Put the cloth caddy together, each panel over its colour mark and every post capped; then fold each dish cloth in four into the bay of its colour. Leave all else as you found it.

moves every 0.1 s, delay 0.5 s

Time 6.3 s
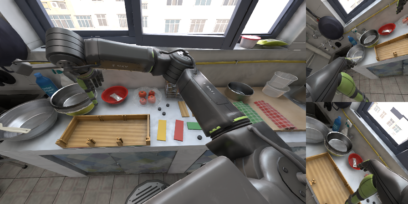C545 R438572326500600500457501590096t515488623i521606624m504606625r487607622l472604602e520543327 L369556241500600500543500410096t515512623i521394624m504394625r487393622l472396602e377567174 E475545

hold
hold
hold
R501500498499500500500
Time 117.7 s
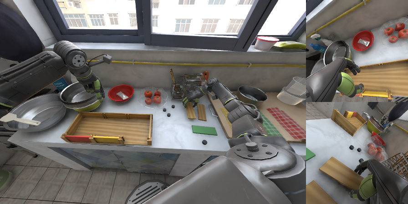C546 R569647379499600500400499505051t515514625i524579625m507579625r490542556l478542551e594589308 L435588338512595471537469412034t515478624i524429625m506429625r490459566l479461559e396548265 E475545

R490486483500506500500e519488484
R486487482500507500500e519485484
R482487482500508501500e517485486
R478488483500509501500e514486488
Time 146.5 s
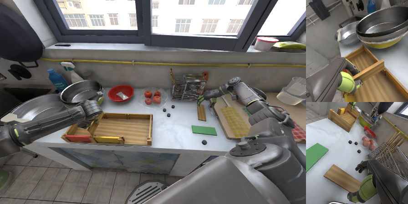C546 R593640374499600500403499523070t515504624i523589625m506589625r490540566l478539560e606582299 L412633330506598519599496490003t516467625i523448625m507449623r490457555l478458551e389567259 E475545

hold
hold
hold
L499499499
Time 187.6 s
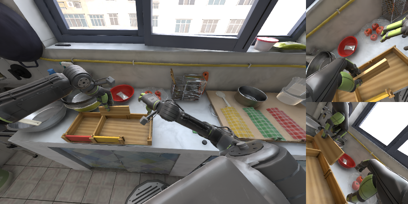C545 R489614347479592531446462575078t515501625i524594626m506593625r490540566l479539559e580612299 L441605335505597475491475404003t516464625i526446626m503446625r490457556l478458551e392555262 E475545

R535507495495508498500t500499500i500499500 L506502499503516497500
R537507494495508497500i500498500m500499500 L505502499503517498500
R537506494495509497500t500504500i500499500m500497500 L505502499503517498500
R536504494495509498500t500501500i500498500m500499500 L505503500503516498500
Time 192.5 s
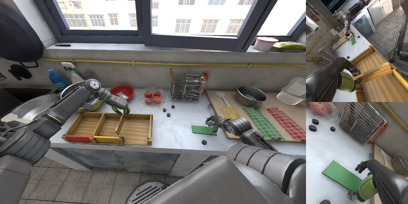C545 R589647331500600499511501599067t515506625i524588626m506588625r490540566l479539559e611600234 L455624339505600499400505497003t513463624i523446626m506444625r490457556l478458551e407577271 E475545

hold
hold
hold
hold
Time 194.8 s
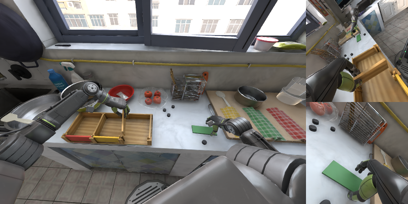C545 R589647331500600499511501599067t515506625i524588626m506588625r490540566l479539559e611600234 L454625339508600499401507486003t515463624i523445626m505445625r490457556l478458551e403578268 E475545

L499499498499506501500
L500500499500506501500
L500500499500505501500i496512495m497516491
L500499499499505501500
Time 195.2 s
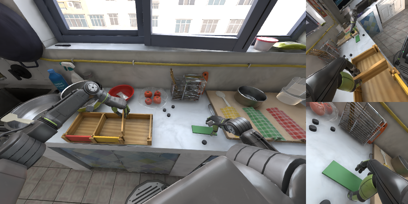C545 R589647331500600499511501599067t515506625i524588626m506588625r490540566l479539559e611600234 L454625339507600497401506491003t515463624i523445626m505445625r490457556l478458551e405578270 E475545

L499499499499505500500m496517490
L499499500499504500500
L500499500500503500500
Li497514494m501512493
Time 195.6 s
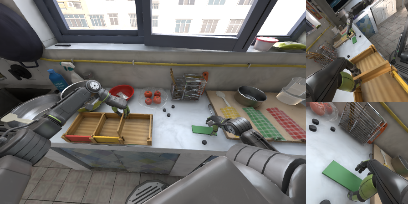C545 R589647331500600499511501599067t515506625i524588626m506588625r490540566l479539559e611600234 L454625339505600495400505499003t515463624i525446626m510445625r490457556l478458551e408577272 E475545

Lm502511495
L499499498
Lm500513493
hold
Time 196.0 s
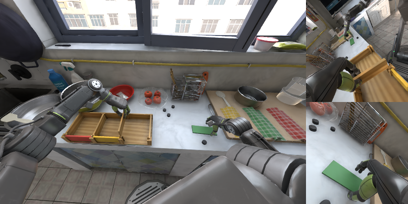C545 R589647331500600499511501599067t515506625i524588626m506588625r490540566l479539559e610600234 L454625339505600494400505505003t515463624i524444626m503446625r490457556l478458551e412576274 E475545

L499499499501500500500
L499499499502500500500
L499499498503500499500
L499500497
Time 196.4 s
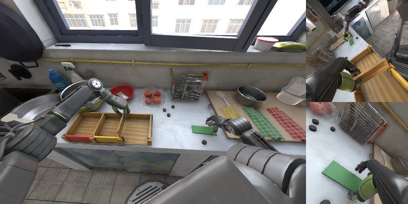C545 R589647331500600499511501599067t515506625i524588626m506588625r490540566l479539559e611600234 L454625339505600494400505505003t515463624i524445626m505445625r490457556l478458551e411576274 E475545

L498502498502500499500
L499503499t501473488
L499502498500500500500
L500501498
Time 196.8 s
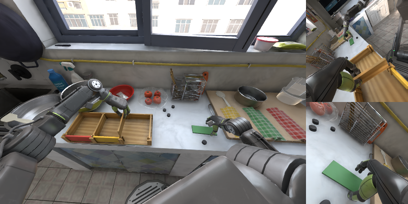C545 R589647331500600499511501599067t515506625i524588626m506588625r490540566l479539559e610600234 L454625339505600497400505505003t515463624i524445626m504445625r490457556l478458551e410577273 E475545

L500501498
L500501498
L500502499499500500500
L500503499
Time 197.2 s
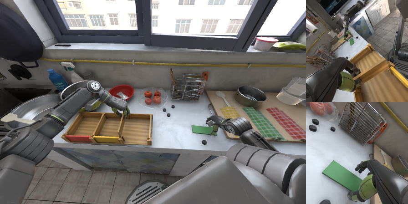C545 R589647331500600499511501599067t515506625i524588626m506588625r490540566l479539559e611600234 L454627339506600498400506505003t515463624i524445626m504445625r490457556l478458551e409578272 E475545

L500503499499500500500
L500503498499500500500
L500503498
L499502498
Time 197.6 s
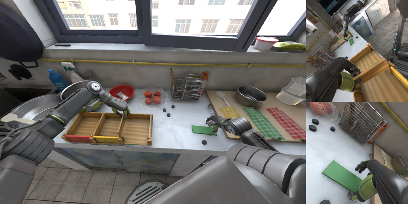C545 R589647331500600499511501599067t515506625i524588626m506588625r490540566l479539559e611600234 L454628339506600498400506505003t515463624i524445626m504445625r490457556l478458551e410578272 E475545

L499501498
hold
hold
L499500498499500500500
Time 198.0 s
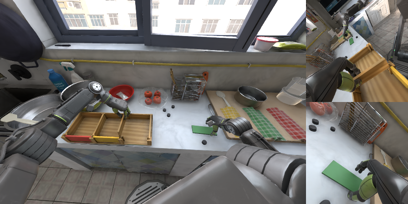C545 R589647331500600499511501599067t515506625i524588626m506588625r490540566l479539559e610600234 L454629339506600496400506505003t514463624i524445626m504445625r490457556l478458551e411578273 E475545

hold
L499499498
hold
L500498498500499499500
hold
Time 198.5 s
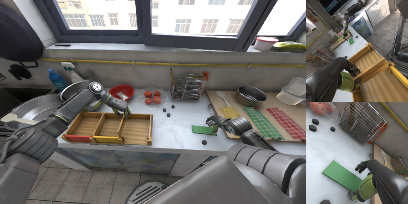C545 R589647331500600499511501599067t515506625i524588626m506588625r490540566l479539559e610600234 L454629339506600496400506505003t514463624i524445626m504445625r490457556l478458551e412578273 E475545

L500499499
L500499499500499500500
L500499499
hold
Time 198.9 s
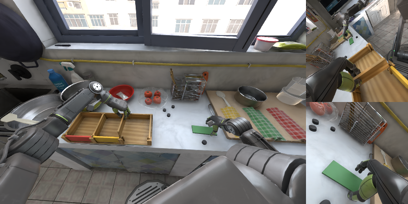C545 R589647331500600499511501599067t515506625i524588626m506588625r490540566l479539559e610600234 L454629339506600495400507504003t514463624i524445626m504445625r490457556l478458551e412578273 E475545

hold
L500499499
L500499499501499499500
L501498500t501474488i496515494m501514492
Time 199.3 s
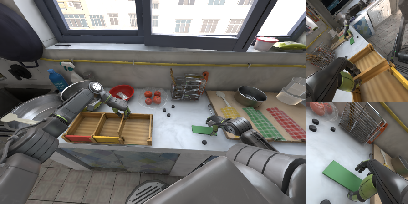C545 R589647331500600499511501599067t515506625i524588626m506588625r490540566l479539559e610600234 L454629339507600495400507503003t514463624i524445626m504444625r490457556l478458551e412578273 E475545

L501498500500498499500
hold
L501498499500498499500
hold
L500498499500499500500
L500499499500499500500
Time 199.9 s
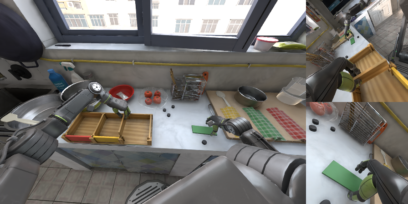C545 R589647331500600499511501599067t515506625i524588626m506588625r490540566l479539559e611600234 L455629340508600495400508502003t514463624i524445626m505445625r490457556l478458551e412579273 E475545

L500499499501499499500
L500500498
L500500498501500500500
hold
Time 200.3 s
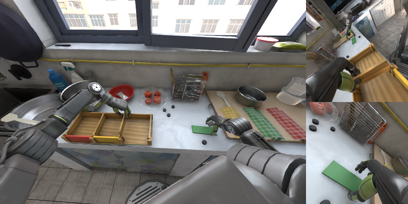C545 R589647331500600499511501599067t515506625i524588626m506588625r490540566l479539559e611600234 L455629340508600495400508499003t514463624i524445626m505445625r490457556l478458551e411579273 E475545

hold
L500500499
L500501499
L500502499500501499500
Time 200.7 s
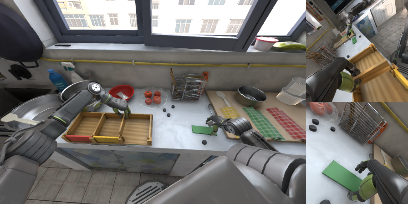C545 R589647331500600499511501599067t515506625i524588626m506588625r490540566l479539559e611600234 L455629340509600496400509498003t514463624i524446626m505445625r490457556l478458551e410580272 E475545

L500502499500502499500
L499503499e501497500
L499504499501501500500
L498505498501502500500
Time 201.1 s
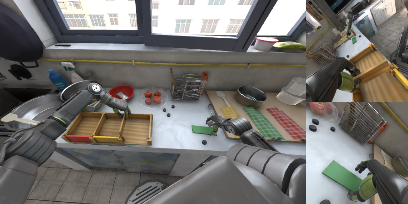C545 R589647331500600499511501599067t515506625i524588626m506588625r490540566l479539559e611600234 L455629340508600496400508498003t514463624i524446626m505445625r490457556l478458551e410580272 E475545

L499507498500502500500
L499506499
L499504499500501500500
hold
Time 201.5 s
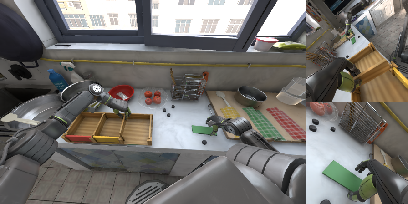C545 R589647331500600499511501599067t515506625i524588626m506588625r490540566l479539559e611600234 L455631340509600496400509500003t514463624i524445626m505445625r490457556l478458551e411579273 E475545

hold
hold
L499501499
L500504499
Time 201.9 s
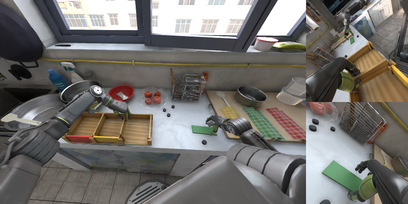C545 R589647331500600499511501599067t515506625i524588626m506588625r490540566l479539559e611600234 L455634339509600496400509502003t514463624i524445626m505445625r490457556l478458551e412581273 E475545

L500508499
L500510498
L500510499
L500508499
L500506499
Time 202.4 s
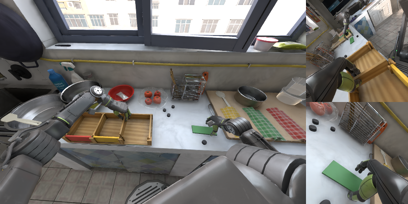C545 R589647331500600499511501599067t515506625i524588626m506588625r490540566l479539559e610600234 L454635339509600496400509502003t514463624i524445626m505445625r490457556l478458551e412581273 E475545

L500505499
L499504499
L499504499
L500503499
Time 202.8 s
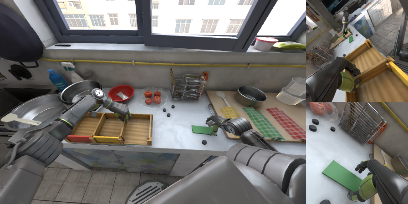C545 R589647331500600499511501599067t515506625i524588626m506588625r490540566l479539559e611600234 L455639339509600496400509502003t514463624i524445626m505445625r490457556l478458551e414583273 E475545

L500502499
hold
Lt501474489i497516493
hold
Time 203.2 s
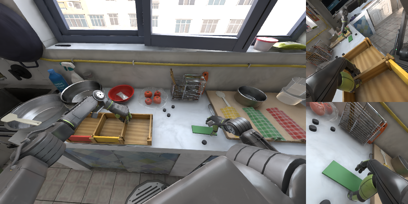C545 R589647331500600499511501599067t515506625i524588626m506588625r490540566l479539559e610600234 L454642339509600496400509503003t514463624i524445626m505445625r490457556l478458551e415584273 E475545

hold
Lt500486495i497507497m500507497
L499501498t499500500i498500500m500500501
Lt499502500i499498500m500498500
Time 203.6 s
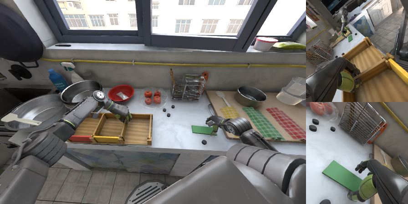C545 R589647331500600499511501599067t515506625i524588626m506588625r490540566l479539559e610600234 L454642340509600496400509502003t514463624i525446626m505445625r490457556l478458551e415584274 E475545

L499500499t500503500i500496500m500496500
Lt500509499i499487499m500489499r500501502l500501501
Lt501515499i499482499m500484500r500500504l501502505
Lt501510500i499488499m501489500r500501504l500501504
Lt501504500l501502504
L500498499i500501500r500503504l500501504
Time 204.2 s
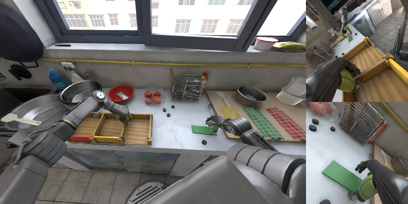C545 R589647331500600499511501599067t515506625i524588626m506588625r490540566l479539559e610600234 L454642340509600496400509503010t514467624i525442626m505442625r490457556l478458551e415584273 E475545

L500496499r500502504l501501504
L500492499r500501505l500499503
L499486499r500500502l500500501
L499481499r500500502l500500501
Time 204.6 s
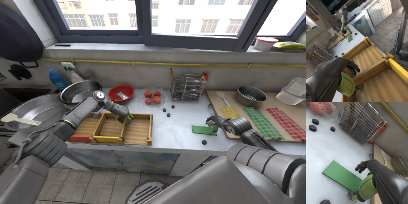C545 R589647331500600499511501599067t515506625i524588626m506588625r490540566l479539559e610600234 L454642340509600496400509503035t515478624i524428625m506429625r490458560l478460555e415584273 E475545

L499477499500498500500
L498477499499496501500
L497479499498493501500
L496482499498489501500e484490494
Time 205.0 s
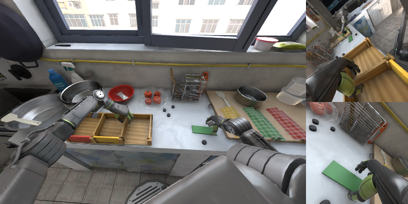C545 R589647331500600499511501599067t515506625i524588626m506588625r490540566l479539559e610600234 L454639340509600496400509503033t515478624i524429625m506429625r490460565l478461559e414583273 E475545

L495485498498486502500e482492492
L494486498497485502500e484495491
L494487499497484502500e485494492
L494487499497483502500
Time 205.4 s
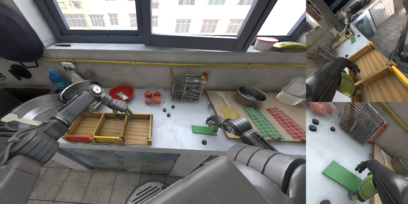C545 R589647331500600499511501599067t515506625i524588626m506588625r490540566l479539559e610600234 L454630340508600495400508497033t515478624i524429625m506429625r490460566l478461560e410580272 E475545

L494487498497484503500
L494487498497484503500
L494487499497484502500
L494487499497484502500
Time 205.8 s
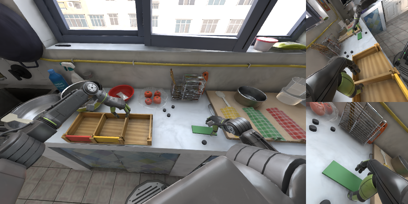C545 R589647331500600499511501599067t515506625i524588626m506588625r490540566l479539559e611600234 L452624340506600493403504474033t515478624i524429625m506429625r490460566l478461560e403576269 E475545

L494486499497484502500
L494486499497484502500
L494487499497484503500
L494487500497483503500
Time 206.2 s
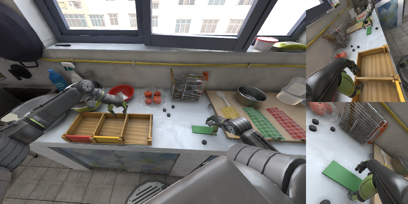C545 R589647331500600499511501599067t515506625i524588626m506588625r490540566l479539559e611600234 L449619339504599489412499452033t515478624i524429625m506429625r490460566l478461560e397573265 E475545

L494487499497483503500e494483497
L494487498497484502500
L494487498497484502500
L493487499497484503500
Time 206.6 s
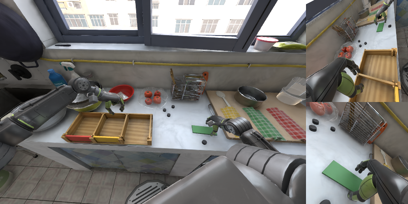C545 R589647331500600499511501599067t515506625i524588626m506588625r490540566l479539559e611600234 L447614339504599486427493432033t515478624i524429625m506429625r490460566l478461560e394568263 E475545

L494487499497484503500
L494487498497484503500
L495488498497484503500
Ri500501500 L494487499497484502500
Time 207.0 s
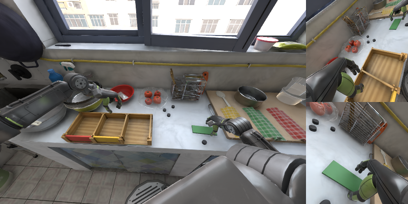C545 R589647331500600499511501599067t515506625i524588626m506588625r490540566l479539559e611600234 L444608339504598482446487417033t515478624i524429625m506429625r490460566l478461560e392562262 E475545

Rt500504500i500499500m500497500r500500499 L495487499497484502500
R499500499t500499500i500502500m500499500r500500499 L495487499497484503500
R499502499t500504500i500499500m500498500 L494487499497484503500
R499503499501500499500t500498500m500501500r500500501 L494487499497484503500e504484502
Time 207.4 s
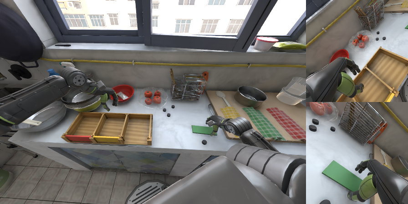C545 R589647331500600499511501599067t515506625i524588626m506588625r490540566l479539559e611600234 L442603338505598478468481407033t515478624i524429625m506429625r490460566l478461560e391556262 E475545

R499503499t500499500 L493487499497484503500
R499503499t500499500i500502500 L494487499497484502500
R499504499t500499500i500500499 L494488499497484502500
R498504499 L494487499497484503500
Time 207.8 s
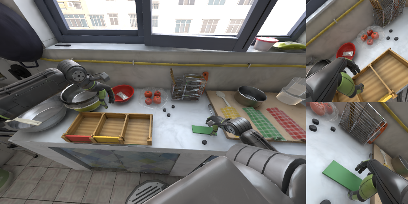C545 R589648331500600499511501599065t515508625i524588626m506586625r490540566l479539559e610600234 L440598338507597475492476403033t515478624i524429625m506429625r490460566l478461560e392551263 E475545

R498503500501500499500i500499500 L494488499497486503500
R498502500i500499500 L495489499498488502500
R499501500 L496493498499491501500
R499501499 L497495498499494501500
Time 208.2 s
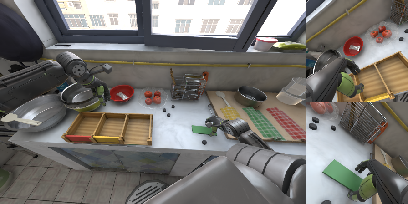C545 R589650331501600500511500599066t515507625i524588625m506587625r490540567l479539559e610601234 L437592338510596473519471406033t515478624i524429625m506429625r490460566l478461560e394546264 E475545

hold
hold
hold
hold
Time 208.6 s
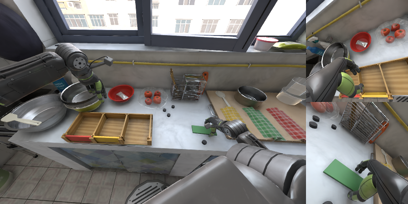C545 R588651331502600501511499599065t515507625i524586625m506587625r490540567l479539559e609602234 L435589338512595472534470411033t515478624i524429625m506429625r490460566l478461560e396542265 E475545

hold
L499500499
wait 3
R500500499t500501500i500498500m500498500r500500499
R500502499t500507500i500495501m500496500r500500498l500501499
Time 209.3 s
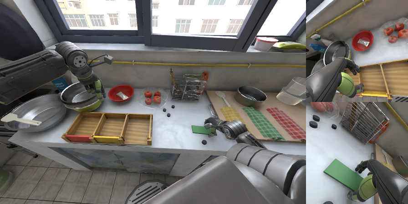C545 R588652331502600501511499599065t515507625i524586625m506587625r490540567l479539559e609602234 L435589338512595471536469412033t515478624i524429625m506429625r490460566l478461560e397542265 E475545

R499502499t500501500i500498500m500499500r500500499l500501500
R499501499t500510499i500494500m500495499r500500498l500500499
R500501499t500499500i500500499m500499500r500500501l500500501
R500501499t500507500i500496500m500495500r500501500l500500499
R500502499t500498500i500502500m500501500r500500501l500500501
Rm500501500
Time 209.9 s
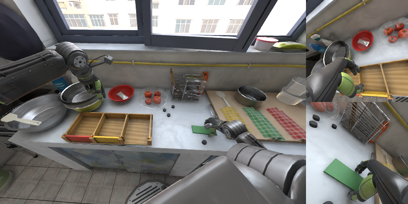C545 R588652331502600501511499599059t515510625i524583626m506584625r490540565l479539559e608603234 L435589338512595471536469412033t515478624i524429625m506429625r490460566l478461560e397542265 E475545

hold
R500502499t500497500
hold
hold
Rt500504500i500495500m500495500
